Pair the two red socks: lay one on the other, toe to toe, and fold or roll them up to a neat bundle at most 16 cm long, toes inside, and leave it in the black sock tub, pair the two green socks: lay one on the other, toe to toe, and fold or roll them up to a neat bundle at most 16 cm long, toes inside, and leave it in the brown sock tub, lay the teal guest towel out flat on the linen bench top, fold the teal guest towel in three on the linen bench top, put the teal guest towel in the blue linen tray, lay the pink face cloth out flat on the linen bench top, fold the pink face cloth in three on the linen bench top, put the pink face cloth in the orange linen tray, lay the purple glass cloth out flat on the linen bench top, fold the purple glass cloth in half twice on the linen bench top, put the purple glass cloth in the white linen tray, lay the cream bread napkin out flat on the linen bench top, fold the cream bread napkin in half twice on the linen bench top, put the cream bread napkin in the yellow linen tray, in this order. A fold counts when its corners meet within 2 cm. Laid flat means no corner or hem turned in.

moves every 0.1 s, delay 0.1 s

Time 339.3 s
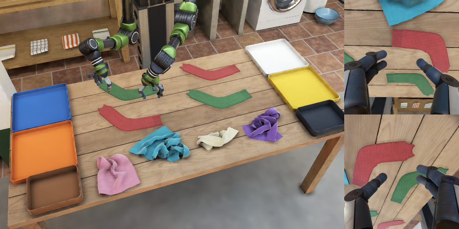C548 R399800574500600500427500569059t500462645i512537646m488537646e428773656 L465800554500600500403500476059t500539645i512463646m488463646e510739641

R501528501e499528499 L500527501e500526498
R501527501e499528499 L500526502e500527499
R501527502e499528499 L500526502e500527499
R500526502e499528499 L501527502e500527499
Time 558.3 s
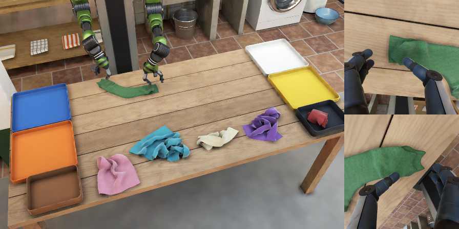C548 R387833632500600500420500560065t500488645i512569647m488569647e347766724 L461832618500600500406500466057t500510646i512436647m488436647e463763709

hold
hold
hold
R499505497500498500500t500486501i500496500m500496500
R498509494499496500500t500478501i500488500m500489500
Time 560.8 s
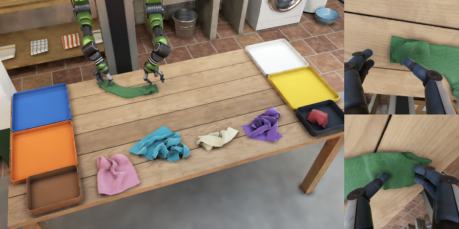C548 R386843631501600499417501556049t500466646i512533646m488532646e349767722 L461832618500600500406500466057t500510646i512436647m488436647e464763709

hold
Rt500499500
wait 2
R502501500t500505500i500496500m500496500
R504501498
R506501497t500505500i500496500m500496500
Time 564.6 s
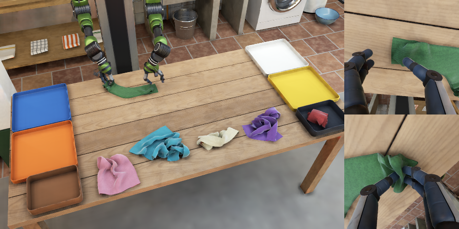C548 R391840627500600500417500556005t500488646i512509648m488510647e349767718 L461832618500600500406500466057t500510646i512436647m488436647e464763709

R514478491507500510500
R515481490508500511500
R517486488509500513500
R519490487510500514500
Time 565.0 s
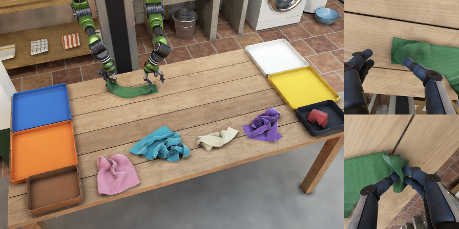C548 R396833624489599507418487556005t500488646i512510648m488510647e351768710 L461832618500600500406500466057t500510646i512436647m488436647e464763709

R521494486510500514500
R523497486510500514500
R523499485511500515500
R521502486510500515500
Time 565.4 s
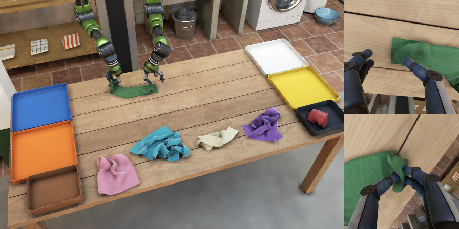C548 R402832620474595518422468553004t500488646i512510648m488510647e358768696 L461832618500600500406500466057t500510646i512436647m488436647e463763709

R518507488509500513500
R514513492507500510500
R509517496
R504518499502500503500
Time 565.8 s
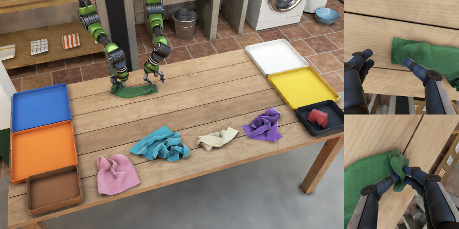C548 R407835616460588527427452549004t500489646i512510648m488509647e368764682 L461832618500600500406500466057t500510646i512436647m488436647e463763709

R500516501
R498512501500500501500
R498507501
R499503501
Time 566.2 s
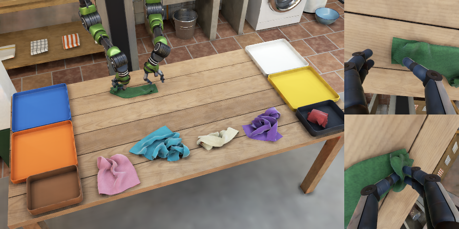C548 R408840616458587528429450549004t500489646i512510648m488509647e371763679 L461832618500600500406500466057t500510646i512436647m488436647e463763709

hold
hold
hold
R500499501498500497500t500509496
R501498500496500494500t500505497i500496497m500496498
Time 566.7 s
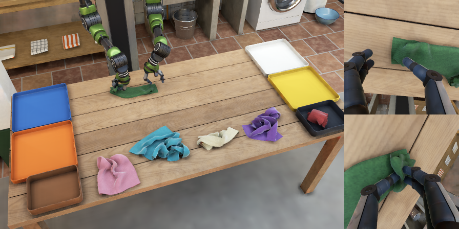C548 R408840616458587528428450549004t500489646i512510648m488509647e371763679 L461832618500600500406500466057t500510646i512436647m488436647e463763709

R500497500493500490500t500492499i500509499m500509499
R499496501491500487500t500480500i500520499m500521500
R497496502489500485500t500478500i500522499m500523499
R495495503489500484500i500517500m500517500
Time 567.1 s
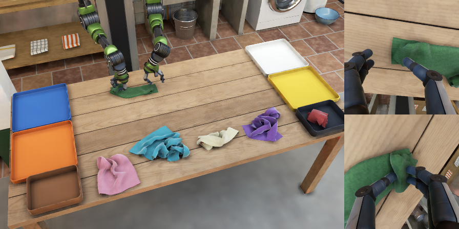C548 R408840616468592521424462552027t500477646i512521647m488521647e367765684 L461832618500600500406500466057t500510646i512436647m488436647e463763709

R492495506489500484500t500493500i500508500
R490495508489500484500m500503500
R489495509489500484500
R489496508489500484500
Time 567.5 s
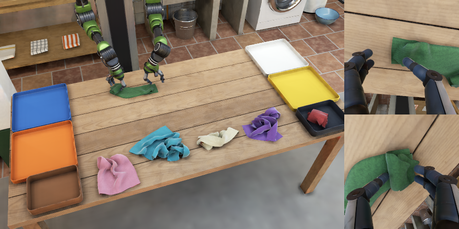C548 R406838617486598510419483555050t500466646i512533647m488533647e359768695 L461832618500600500406500466057t500510646i512436647m488436647e463763709

R492498506489500485500
R494500504490501486500
R497502502491501489500
R498502502493501492500
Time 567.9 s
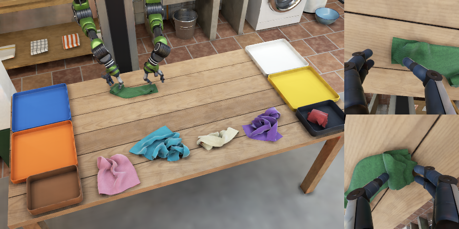C548 R404838618502600499417503556050t500466646i512533647m488533647e353768706 L461832618500600500406500466057t500510646i512436647m488436647e464763709

R499502501496500495500
hold
hold
hold
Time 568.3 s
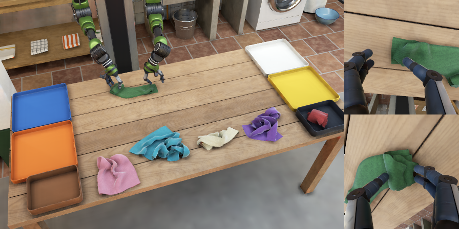C548 R404839618508599494418510556050t500466646i512533647m488533647e351768710 L461832618500600500406500466057t500510646i512436647m488436647e464763709

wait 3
R503499499499500498500
R507499496498500497500
R511499493497500496500
R515499491497500497500
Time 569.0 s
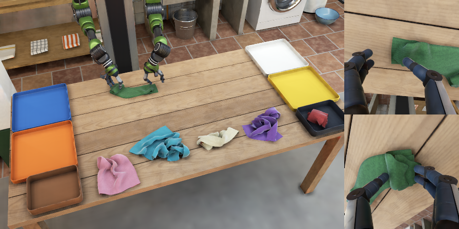C548 R405839617510599493418512556050t500466646i512533647m488533647e351768709 L461832618500600500406500466057t500510646i512436647m488436647e464763709

R517499489497500497500
R518500489498500497500
R518500488
R518500488
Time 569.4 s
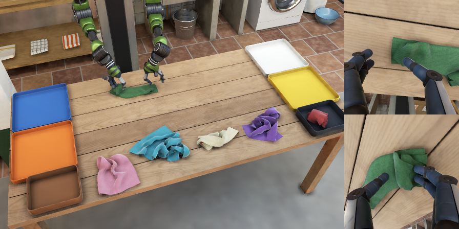C548 R411839614514599490419517556050t500466646i512533647m488533647e353768706 L461832618500600500406500466057t500510646i512436647m488436647e464763709

R519500487
R519501488
R519501488
R518501488
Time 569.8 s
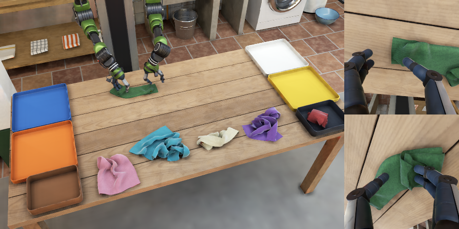C548 R417839610514599490419517556050t500466646i512533647m488533647e355768701 L461832618500600500406500466057t500510646i512436647m488436647e464763709

R518500488
R517498488
R514494491
R511489493
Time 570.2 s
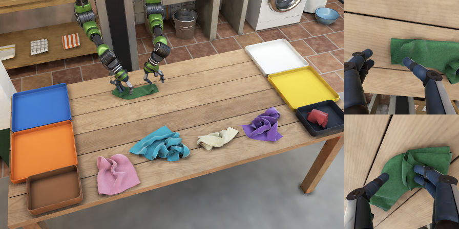C548 R423839606514599490419517556050t500466646i512533647m488533647e359768695 L461832618500600500406500466057t500510646i512436647m488436647e463763709

R507488496
R504488498
hold
R501495500
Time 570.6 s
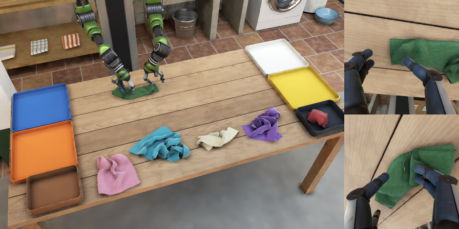C548 R425836604514598490419517556050t500466646i512533647m488533647e360767693 L461832618500600500406500466057t500510646i512436647m488436647e463763709

hold
hold
hold
hold
R496496504500499500500 L499501501499499500500t500514501i500504500m500504500
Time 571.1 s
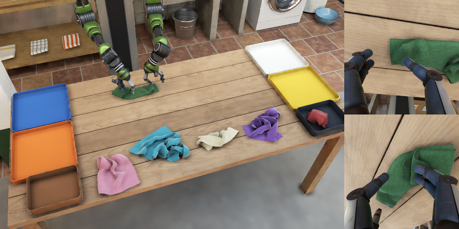C548 R425835604514598490419517556050t500466646i512533647m488533647e360767693 L461832618500600500406500466057t500510646i512436647m488436647e463763709

R492492507 L498503502499497500500t500522500i500512500m500512500
R486489511499497499500 L497507503499496501500i500512500m500512500
R481487514499497499500 L496510503499495501500i500512500m500512500
R477488516499496499500 L496513503499495501500i500512500m500512500
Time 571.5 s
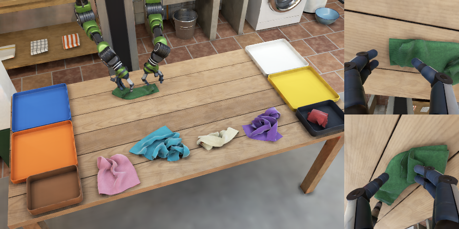C548 R423833606515598490418518554050t500466646i512533647m488533647e359768695 L461834619500600499407499463066t500530646i512446647m488447647e463763710

R476491517499496499500 L496514503499495501500t500502500i500512500m500512500
R474496517499496499500 L498516502500496501500i500512500m500512500
R474499517500496499500 L499516502i500512500m500512500
R474502515500496499500 L499516501t500498499i500501500m500501500
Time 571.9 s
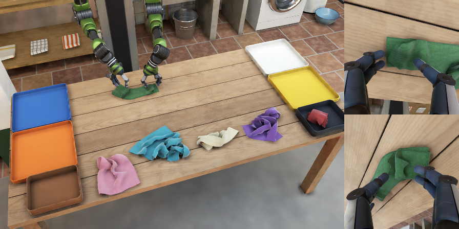C548 R415830611517598490416520550050t500466646i512533647m488533647e355768702 L460838619498600499409498458055t500533646i512460647m488461647e463764711

R477503513 L499515501t500495499i500502500m500502500
R481504511499497499500 L499512501t500500499
R485504509 L499509501t500498500i500504500m500504500
Lt500503501
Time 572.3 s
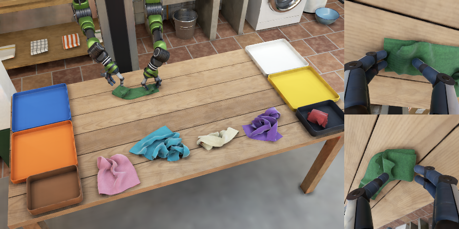C548 R408831615518598490414521547050t500466646i512533647m488533647e352768708 L460843619498600499409498458050t500530645i512463647m488464647e463763709

R495501503 L500502501t500499501i500501500m500501500
Lt500495499i500504499m500504499
Lt500492498i500505499m500505499
Lt500494499
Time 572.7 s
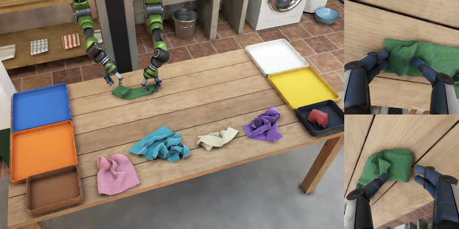C548 R406832615519598490414521546050t500466646i512533647m488533647e352768710 L460844619498600499409498458044t500528645i512467646m488467646e463763709

Li500502500m500502500
hold
Lt500500501
Lt500499500i500501500m500501500
L498500500t500496499i500504500m500504500
L495500499t500494499i500505500m500505500
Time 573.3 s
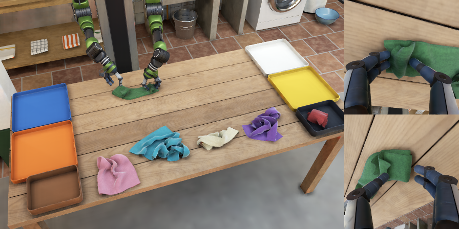C548 R406832615518598490414521547050t500466646i512533647m488533647e352768710 L460844619498600499409498458037t500524645i512470646m488470646e463763709

L492500497i500505500m500505500
L490500496t500495499i500504499m500505499
L490500496t500496499i500504499m500505499
L492500497t500496500i500504500
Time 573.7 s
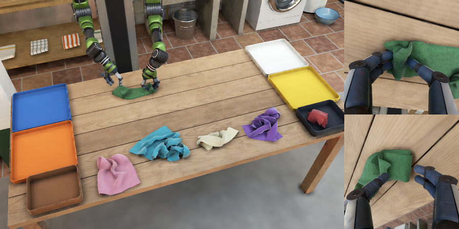C548 R406832615518598490414521547050t500466646i512533647m488533647e352768710 L457844618498600499409498458025t500517643i512475645m488476645e463763708

Lm500503500
L497500500t500498500i500503500m500503500
Lt500497500i500504500m500503500
Lm500503500
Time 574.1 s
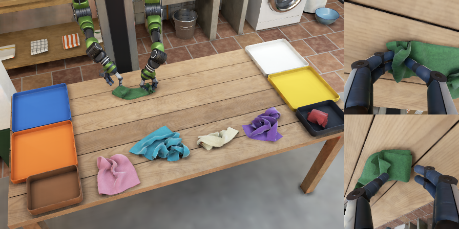C548 R406832615518598490414521547050t500466646i512533647m488533647e352768710 L456844617498600499409498458018t500514643i512478645m488479645e462763707

Li500503500m500503500
Lt500497500i500503500m500503500
Li500503500m500503500
Lm500503500
Lt500497499i500503499m500503499
Li500503499
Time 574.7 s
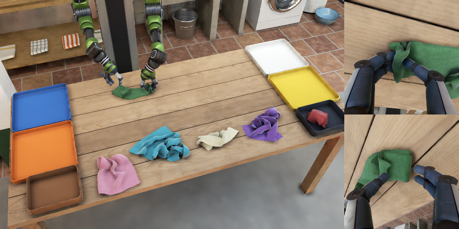C548 R406832615518598490414521547050t500466646i512533647m488533647e352768710 L455844617498600499409498458010t500510643i512483645m488483645e462763707

Lm500503499
Lm500502500
hold
L500499501i500502500
R499500502 L499495501t500498500m500502500
R498501502 L498490500500500499500
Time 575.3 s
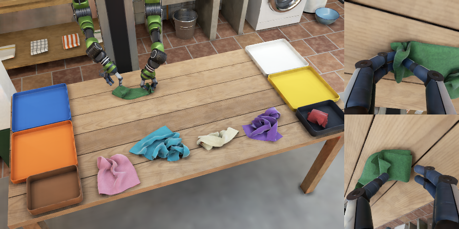C548 R406832615518598490414521547050t500466646i512533647m488533647e352768710 L455844617498600499409498458007t500509643i512484645m488485645e462763707

R497502503500500499500 L496484499501500498500t500497500i500502500
R496502503 L493480498501500496500t500497499i500503499m500503499
R496503503499500498500 L490478497503500493500t500497499
R495503503 L486479495505500489500t500497499
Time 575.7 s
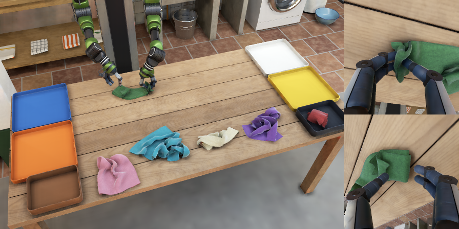C548 R405833616519598490414522546050t500466646i512533647m488533647e351768711 L454840617501600500409501458006t500508643i512485645m488486645e462763708

R495503504499500498500 L483482492506500486500m500503500
R495504504499500498500 L479488491507500484500i500503500
R495504504499500498500 L477493490507500483500
R494504504499500498500 L475496490508500483500t500497499
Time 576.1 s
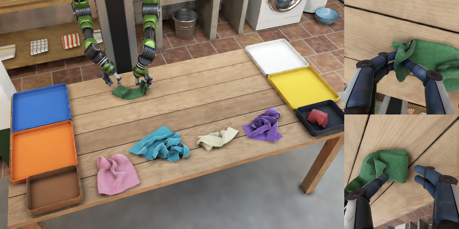C548 R403834617521597489415524546050t500466646i512533647m488533647e351768712 L449835614516598507411517459005t500508643i512485645m488486646e458761704

R494504504498500498500 L476501490507500484500t500496499i500504499m500503499
R495503504 L478506491506500486500
R496502503 L484511494504500489500m500504499
R498501502499500499500 L491515497503500492500
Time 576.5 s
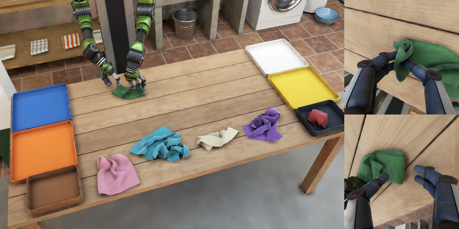C548 R402836618523596487415527546050t500466646i512533647m488533647e351768714 L442836611533593515415536461004t500507644i512486646m488486646e452756694

L497514500502500495500
R499500501 L500512501i500504499
hold
Lt500496499
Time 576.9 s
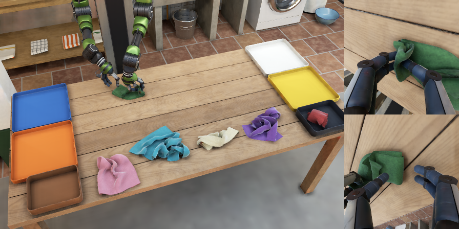C548 R401836618524596487415527546050t500466646i512533647m488533647e351768715 L441840610538591518418542462004t500507644i512486646m488486646e449752688

hold
hold
Lt500496498m500505498
Li500505498
hold
Lm500505499
R501499501 L500500501
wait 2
R501499501
hold
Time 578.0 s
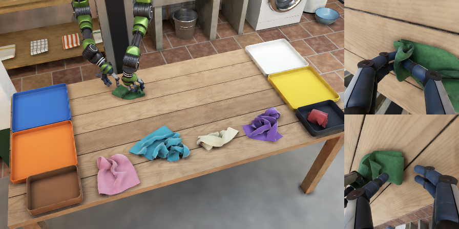C548 R401836618524596487415527546050t500466646i512533647m488533647e351768715 L441841610538591517418542462003t500507644i512486646m488487646e449752687

hold
L500498501499500501500t500498499i500502499m500502498
L500496501499500502500t500509501i500494500m500494500
L500494501498500504500t500521502i500485501m500485501
L500493501497500506500t500524502i500483501m500483501
L500493501497500506500t500519500
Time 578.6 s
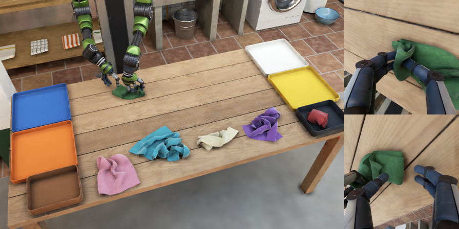C548 R401836618524596487415527546050t500466646i512533647m488533647e351768715 L441840610536592516417540461017t500515645i512481646m488481646e449753689

L500495501t500509500
L500496501499500503500
hold
hold
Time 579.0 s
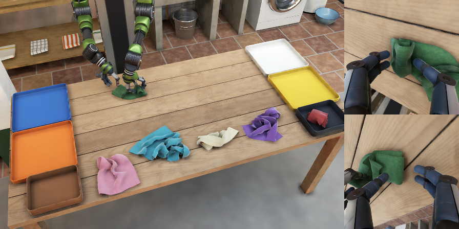C548 R401836618524596487415527546050t500466646i512533647m488533647e351768715 L440838610531594514415534460047t500533646i512469647m488469647e451755691

hold
hold
L500491501498500503500
L501482502497500506500
L503473503495500511500
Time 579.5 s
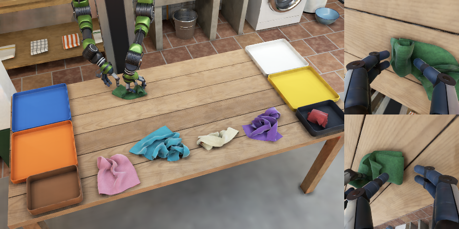C548 R401836618524596487415527546050t500466646i512533647m488533647e351768715 L440838610530594514414533460047t500533646i512468647m488469647e451755692

L506468504494500514500
L515464507493500515500
L524463510494500513500
L535467513495500511500
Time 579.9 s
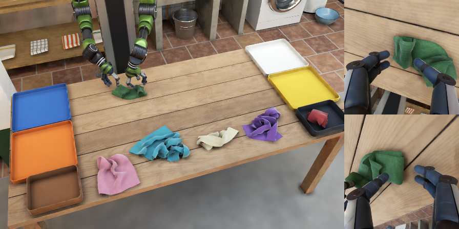C548 R401836618524596487415528546050t500466646i512533647m488533647e351768715 L442828611517598507411519458047t500533646i512468647m488469647e455760700

L542473515497500508500
L546479517497500507500
L548484517498500506500
L546489518498500505500
